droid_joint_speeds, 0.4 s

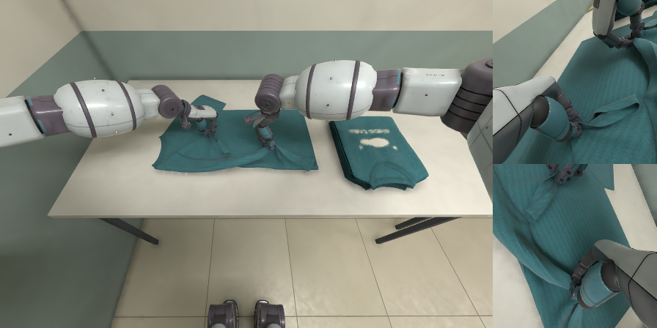R joints 105 34 -104 99 -112 75 -140, 665 -98 847, -36 -39 -85, 79 36 -50, 0, tips 22 52 150, 31 70 154, 6 67 152. L joints 99 49 -101 95 75 -32 5, 756 162 831, 2 -2 -100, -69 72 -3, 0, tips 20 -47 154, 27 -65 155, 6 -61 155. Torso joints 486. Base. Head 0 56. Camera 183 0 1438, 56 0 -83, 0 -100 0

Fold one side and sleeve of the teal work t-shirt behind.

[0.00, 0.06, 0.03, 0.10, -0.03, 0.00, 0.18, 1.00, 0.000, 0.000, 0.000, 0.000, 0.000, 0.000, 0.000, 0.000, 0.000, 0.07, 0.03, 0.02, 0.08, -0.07, -0.19, 0.20, 1.00, 0.000, 0.000, 0.000, 0.000, 0.000, 0.000, 0.000, 0.000, 0.000, 0.000, 0.000, 0.000, 0.000, 0.00, 0.00]
